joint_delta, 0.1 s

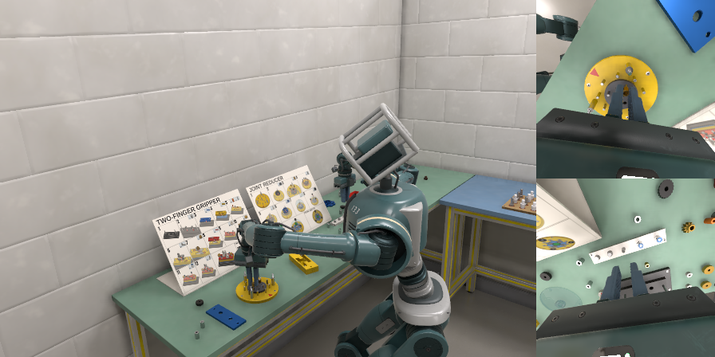R joints 100 117 -90 101 -93 100 19, 203 -617 112, -1 0 -100, -58 -81 1, 18. L joints 103 22 -113 92 102 -72 -25, 476 79 54, 0 1 -100, 100 -1 0, 10. Torso joints 318. Base. Camera 63 1309 861, 25 -92 -31, -97 -24 -6

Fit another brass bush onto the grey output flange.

L498500499500498502500490 B500500500
